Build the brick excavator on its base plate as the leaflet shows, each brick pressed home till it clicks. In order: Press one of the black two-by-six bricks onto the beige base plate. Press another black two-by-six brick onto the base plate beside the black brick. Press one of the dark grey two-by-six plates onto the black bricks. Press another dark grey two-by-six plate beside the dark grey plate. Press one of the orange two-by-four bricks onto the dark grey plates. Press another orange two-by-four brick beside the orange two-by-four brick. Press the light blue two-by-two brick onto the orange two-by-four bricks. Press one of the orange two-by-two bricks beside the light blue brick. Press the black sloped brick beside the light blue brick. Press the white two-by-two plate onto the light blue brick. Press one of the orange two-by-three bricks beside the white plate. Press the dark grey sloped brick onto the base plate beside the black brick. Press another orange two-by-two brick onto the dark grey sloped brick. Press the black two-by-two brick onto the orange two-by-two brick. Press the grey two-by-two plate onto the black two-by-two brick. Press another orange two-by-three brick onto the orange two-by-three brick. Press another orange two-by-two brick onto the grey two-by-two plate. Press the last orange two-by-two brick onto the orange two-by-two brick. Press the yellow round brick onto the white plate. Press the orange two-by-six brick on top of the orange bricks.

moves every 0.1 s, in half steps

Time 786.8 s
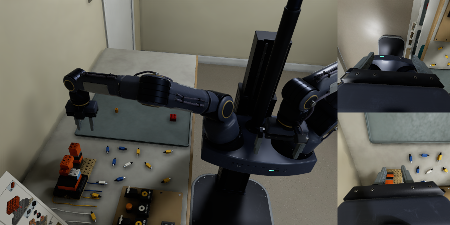C540 R427697459500600499600500500044e496623424 L593662398500600500401500513110e662586430

R527516571500468500500
R525516570500468500491
R525516573502468501500
R527518574503468500500e487498528
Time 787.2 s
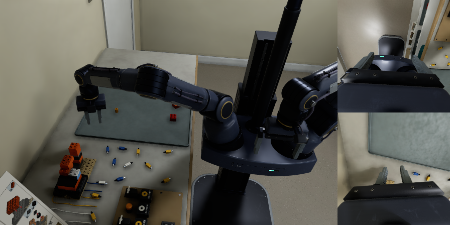C540 R432701474500600500597500524035e495620431 L593662398500600500401500513110e662586430

R527516574500468500500
R525516573500468500495
R525514570500468500500
R525516570500468500500
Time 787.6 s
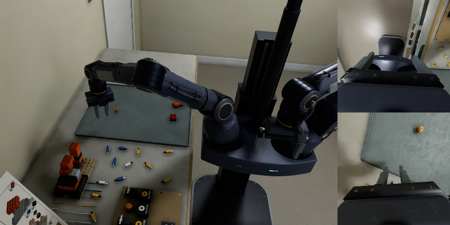C540 R437705489500600500589500546030e492619438 L593662398500600500401500513110e662586430

R524516572500466500500e481506536
R524516569500468500500
R527520571500468500500
R527520571500468500503
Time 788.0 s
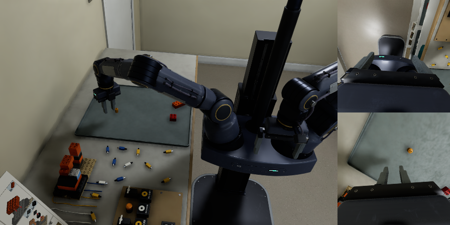C540 R442710504501600499575500566030e488620447 L593662398500600500401500513110e662586430

R523516566500468500500
R520516561502468501500
R518514551502474501496
R514510540500482500500
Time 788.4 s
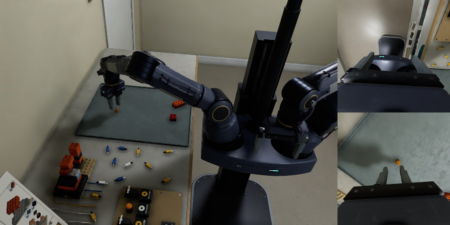C540 R446713515500600500560500580033e486622455 L593662398500600500401500513110e662586430

R510506526
R506504518500496500500
R504502508
hold
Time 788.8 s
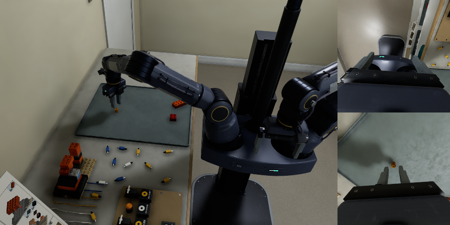C540 R447714518501600500558500582028e485623458 L593662398500600500401500513110e662586430

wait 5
R501500498
hold
hold
hold
hold
R502498501
hold
hold
hold
R502502501
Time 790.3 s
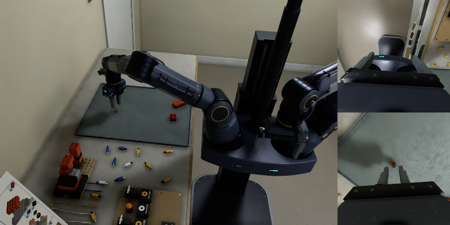C540 R447714518501600500558500582028e485623458 L593662398500600500401500513110e662586430

R502506501
R502510501500502500500
R502514501
R502522501
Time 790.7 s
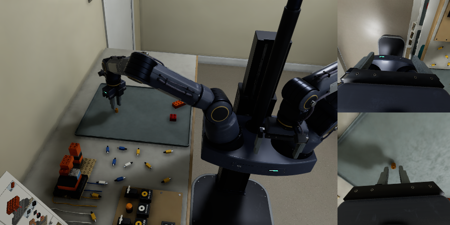C540 R447716518501600500559500581028e484624458 L593662398500600500401500513110e662586430

R500524500e490520497
R500522500
R500518500
R503512503
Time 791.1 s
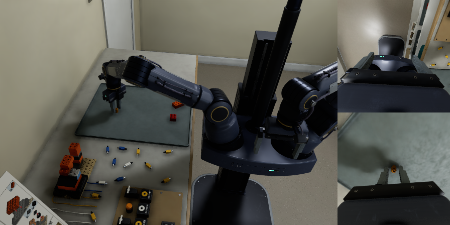C540 R446721518501600500559500581028e482628458 L593662398500600500401500513110e662586430

R504508501
hold
R502500501
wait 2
R503498500500500500472
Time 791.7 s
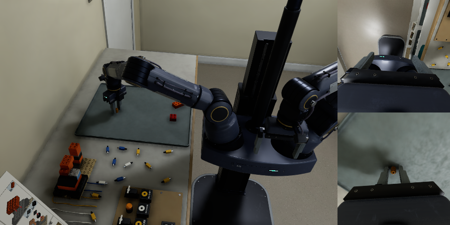C540 R447723519501600500559500581028e482628459 L593662398500600500401500513110e662586430

hold
hold
hold
hold
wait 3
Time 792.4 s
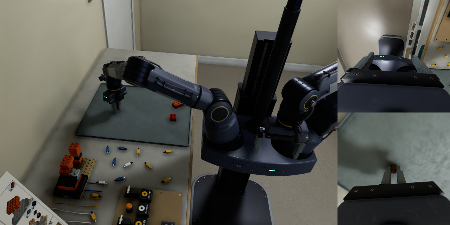C540 R447723519501600500559500581014e482628458 L593662398500600500401500513110e662586430

R500492503
R500484503
R500468500
R499454492
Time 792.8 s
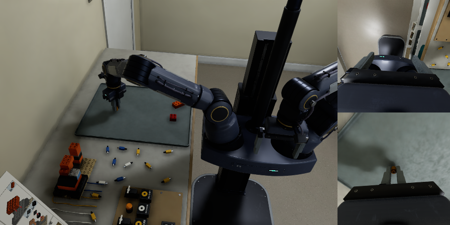C540 R446718519501600500559499581014e482626458 L593662398500600500401500513110e662586430

R496448471
R495450447
R490458421
R486466408e533470444
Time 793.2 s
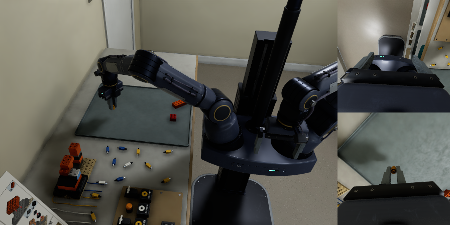C540 R444709505500600500559500581014e489618452 L593662398500600500401500513110e662586430

R484472404500500500500
R485476405
R487474403
R485472402e533484454
